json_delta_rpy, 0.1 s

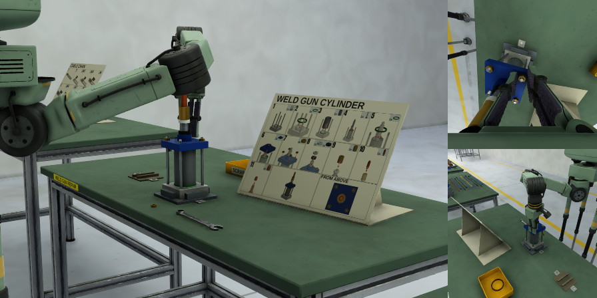R 696 109 172, -10 -10 -99, 96 26 -12, 19. Base. Camera -193 -1353 408, 56 81 -17, 82 -57 0

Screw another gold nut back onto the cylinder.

{"arm": {"position": {"x": -1.3, "y": -0.7, "z": 0.1}, "rotation": {"roll": 1.4, "pitch": 1.2, "yaw": 12.8}, "grip": 0.15}}
